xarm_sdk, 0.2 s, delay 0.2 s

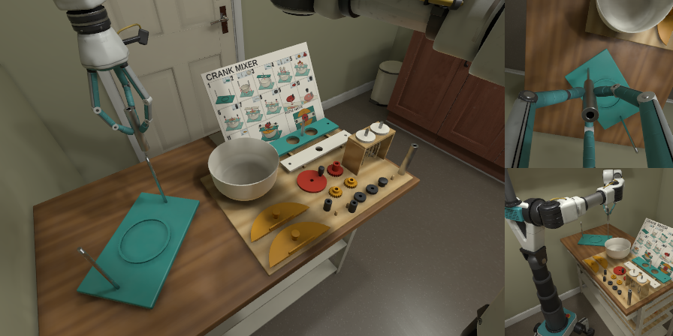R 684 -179 280, 0 0 -100, -66 75 1, 14, tips 0 -13 199, 12 7 199, -12 7 199. Base. Camera 216 132 616, 35 -62 -70, -89 -45 -5
arm.set_servo_cartesian([684.2, -179.3, 280.5, 179.7, -0.1, -138.8])
arm.set_gripper_position(68)
arm.move_thumb(0.0, -12.9, 198.9)
arm.move_index(11.8, 7.3, 198.9)
arm.move_middle(-11.6, 7.1, 198.9)
base.move(0.0, 0.0, 0.0)

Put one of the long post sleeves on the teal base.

arm.set_servo_cartesian([687.6, -174.2, 274.8, 179.5, 0.0, -138.8])
arm.set_gripper_position(0)
arm.move_thumb(1.0, -4.9, 196.0)
arm.move_index(-4.1, -0.8, 191.9)
arm.move_middle(0.8, 1.2, 194.6)
base.move(0.0, -0.2, 0.0)
